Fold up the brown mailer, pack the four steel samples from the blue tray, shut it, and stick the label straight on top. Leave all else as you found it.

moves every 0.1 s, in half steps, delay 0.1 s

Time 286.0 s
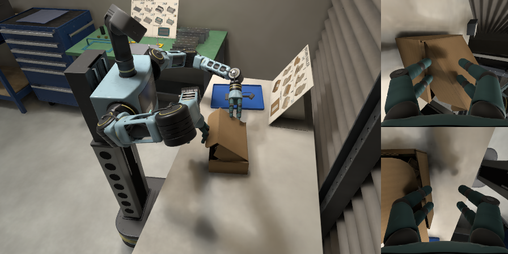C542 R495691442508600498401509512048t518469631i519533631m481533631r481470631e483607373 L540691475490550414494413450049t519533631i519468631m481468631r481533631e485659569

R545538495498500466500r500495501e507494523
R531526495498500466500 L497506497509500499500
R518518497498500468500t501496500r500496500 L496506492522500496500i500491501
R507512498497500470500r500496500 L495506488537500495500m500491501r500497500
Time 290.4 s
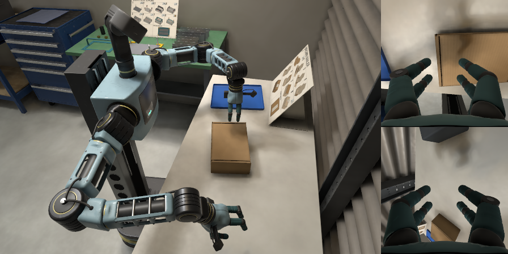C542 R519684332560578515422562489050t518467631i519533631m481533631r481467631e410646336 L537682479499599489488489401050t519534632i519467631m481467631r481533631e504641552

R483516321501488471500 L472432640454500506500
R483514323501488471500e538468487 L475442624460500506500
R485514329500488473500e564448483 L480454596469500505500
R488510353499492477500e579444483 L488472559
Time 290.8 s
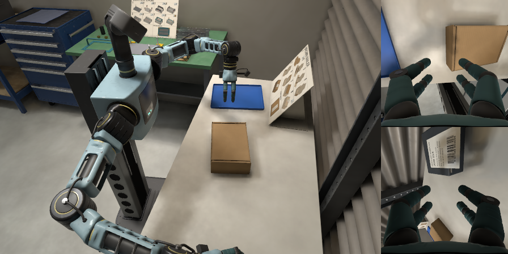C542 R516686305570568522434574485050t518467631i519533631m481533631r481467631e414643335 L533672498497594466489466407050t519534632i519467631m481467631r481533631e487640573

R494506387498494480500e581456488 L495486530
R497502430
hold
hold
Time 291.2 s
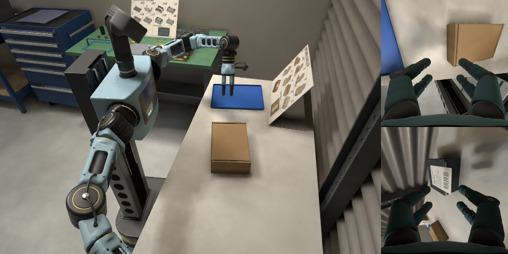C542 R516687290575562524441579483050t518467631i519533631m481533631r481467631e424637333 L533670502496593463489463408050t519534632i519467631m481467631r481533631e483639575

hold
hold
R499498502498500499500
hold
hold
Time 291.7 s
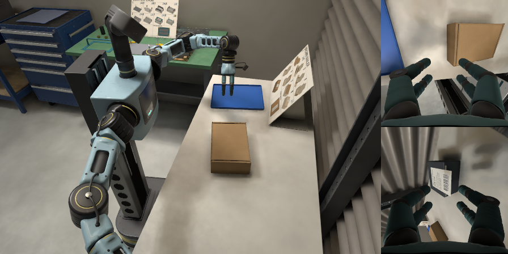C542 R516687289575562523441579482050t518467631i519533631m481533631r481467631e425637333 L533670502496593463489463408050t519534632i519467631m481467631r481533631e483639575

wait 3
R499498504 L499500504
hold
hold
R497496503
hold
hold
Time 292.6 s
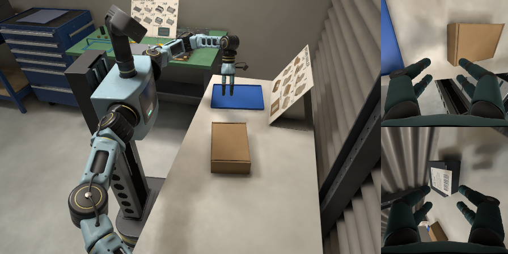C542 R516687289575562523441579482050t518467631i519533631m481533631r481467631e425637333 L533670502496593463489463408050t519534632i519467631m481467631r481533631e483639575

hold
R506518502t500512500i500488500m500488500r500512500
R515538500
R523554501500498500500t500511500i500489500m500489500r500511500
R529554503t500507498i500489497m500489497r500512497
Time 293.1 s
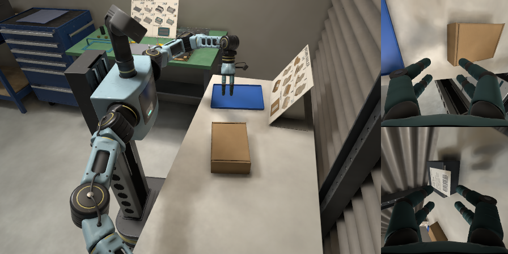C542 R517691289575561524441579482031t518477631i519524631m481524631r481476632e430636333 L533670502496593463489463408050t519534632i519467631m481467631r481533631e483639575

R536542507t500502500i500497500m500497500r500503500e557516505 Le499500497
R540530513t500508498i500489497m500488496r500513496e546520506
R543518516t500499501i500502501m500502501r500498501e541522504 L497500503
R541512517
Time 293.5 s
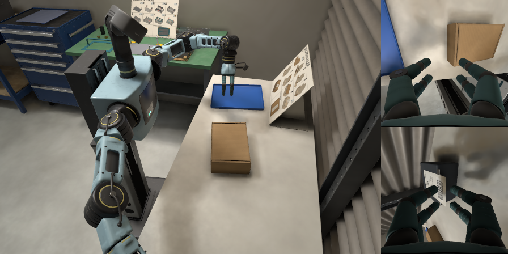C542 R523698290575561525441579481016t518484630i519516629m481515630r481485630e438639334 L533670502496593463489463408050t519534632i519467631m481467631r481533631e483639575

R529508513
hold
hold
hold
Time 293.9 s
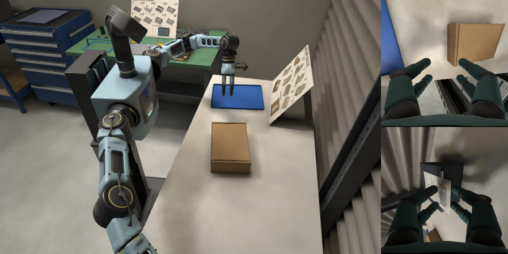C542 R528699292575562524441579481024t518480631i519520631m481520631r481481631e441640335 L533671502496593463489463408050t519534632i519467631m481467631r481533631e483639575

hold
Rt500505500i500496500m500495500r500505500
hold
Rt500505500m500495500r500505500
Rt500505500i500496500m500495500r500505500
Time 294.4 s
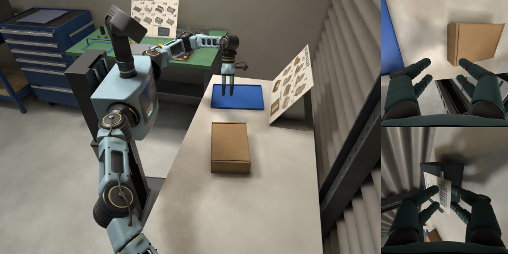C542 R528699292575562524441579481017t518484631i519517631m481516631r481484631e441640335 L533671502496593463489463408050t519534632i519467631m481467631r481533631e483639575

Rt500505500i500496500m500495500r500505500
Rt500505500i500496500m500495500r500505500
Rt500505500i500496501m500495500r500505500
Rt500505500i500496501m500495500r500505500
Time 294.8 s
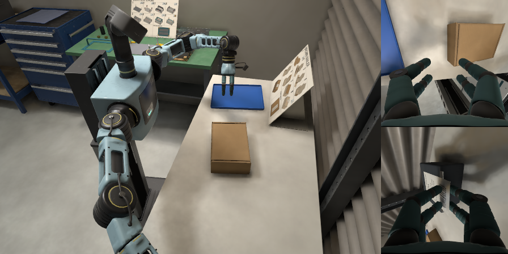C542 R528699292575562524441579481007t518490631i519513631m481511631r481489631e441640335 L533671502496593463489463408050t519534632i519467631m481467631r481533631e483639575

Rt500505500i500496500m500495500r500505500
Rt500501500i500494500m500497500r500501500
Ri500494499m500499499
Rt500510495i500486494m500485493r500515493
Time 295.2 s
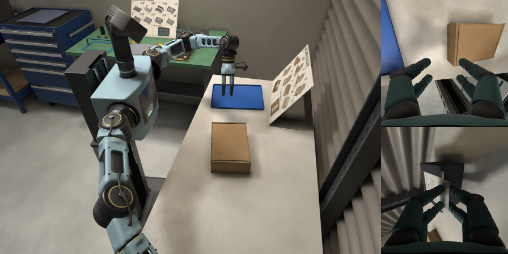C542 R528699292575561524441579481001t518492632i519509632m481509632r481492632e441640335 L533670502496593463489463408050t519534632i519467631m481467631r481533631e483639575

Rt500520489i500475484m500472483r500529482
Rt500527483i500467475m500464474r500537472
R494494500
R486484498r500535474
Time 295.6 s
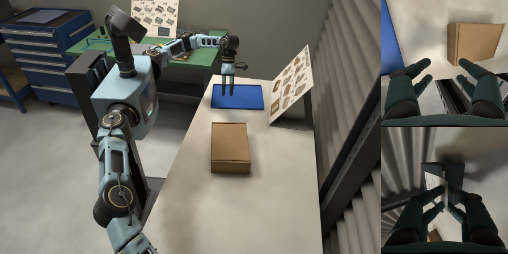C542 R528699292575561524442579481000t518495630i519506630m481506631r481495630e441640335 L533671502496593463489463408050t519534632i519467631m481467631r481533631e483639575

R475468494t500524485r500534474
R465452491m500467475
R459430489
R467416492
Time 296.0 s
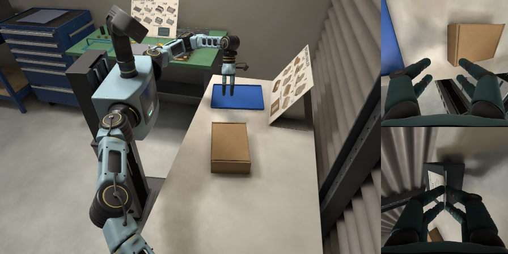C542 R525694291575562524441579481000t518495630i519505630m481505630r481495630e434637334 L533670502496593463489463408050t519534632i519467631m481467631r481533631e483639575

R475406498
R483404507
R490416526500502500500 L499500502
R496438551500504500500
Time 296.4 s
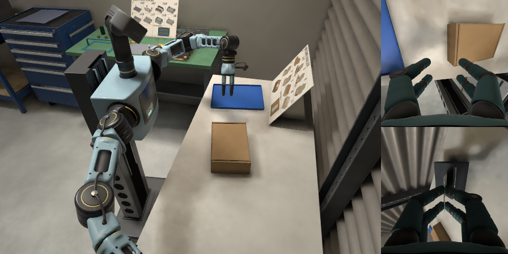C542 R521680290575562524441579481000t518495630i519505630m481504630r481495630e427636333 L533671502496593463489463408050t519534632i519467631m481467631r481533631e483639575

R505462585499508502500
R514478622499512502500
R521488651500516500500
R526492670500518500500
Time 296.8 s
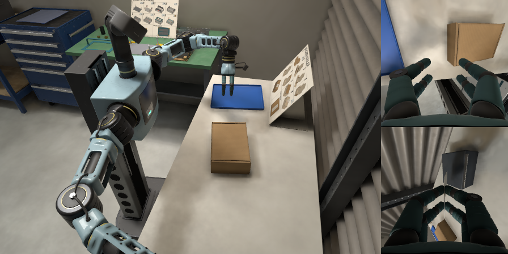C542 R522674304575563519439578484000t518495630i519505630m481504630r481495630e414639335 L533670502496593463489463408050t519534632i519467631m481467631r481533631e483639575

R526494678500518500500e459508510
R526496682502518501500e482500505
R526496682502518501500e504496499
R526496682502518501500e530488493
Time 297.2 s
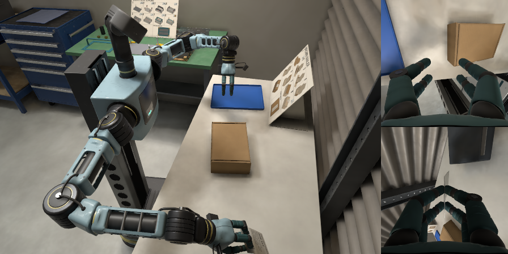C542 R527673332577563510437577491000t518495630i519505630m481504630r481495630e409640336 L533670502496593463489463408050t519534632i519467631m481467631r481533631e483639575

R526498682502518501500e554484490
R527498680503518499500
R523498679503518499500
R519498680503516499500
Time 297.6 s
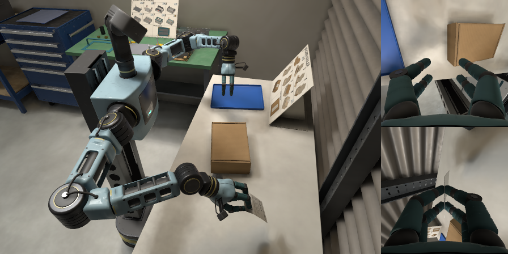C542 R532673361577564502436577497000t518495630i519505630m481504630r481495630e420637334 L533671502496593463489463408050t519534632i519467631m481467631r481533631e483639575

R512500680501514498500
R506502680501512498500e670460526
R498502680e675458545
R491506680501506498500
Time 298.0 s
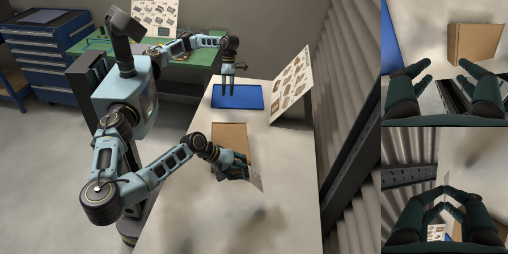C542 R534673390577564496436577502000t518495630i519505630m481504630r481495630e446631336 L533671502496593463489463408050t519534632i519467631m481467631r481533631e483639575

R484506677
R479510678501502496500
R478510677i500470478m500469477r500535473e656488635
R476510675
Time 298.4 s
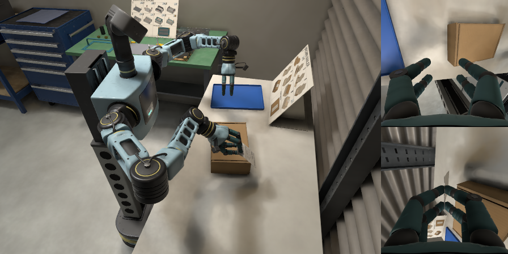C542 R533675419577563494437578504000t518495630i519505630m481504630r481495630e474627352 L533671502496593463489463408050t519534632i519467631m481467631r481533631e483639575

R478508657501498496500
R479506627
R482504589
R489502547
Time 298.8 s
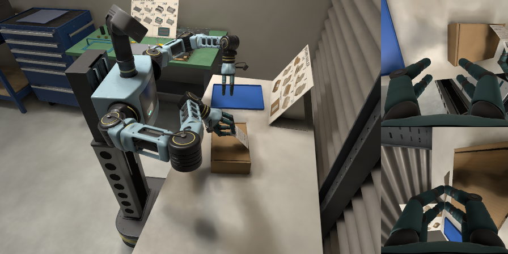C542 R530676442578562494438579504000t518495630i519505630m481504630r481495630e487628370 L533671503496593463489463408050t519534632i519467631m481467631r481533631e483639575

hold
hold
hold
hold
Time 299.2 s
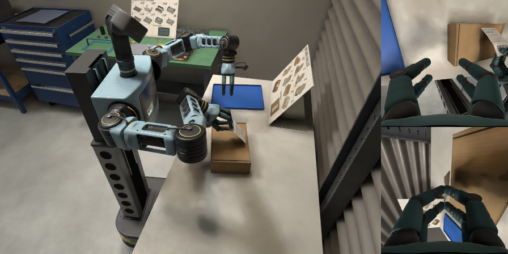C542 R529676448579562495439579504000t518495630i519505630m481504630r481495630e490628376 L533671502496593463489463408050t519534632i519467631m481467631r481533631e483639575

hold
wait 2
R497500495500502500500
R498500493
hold
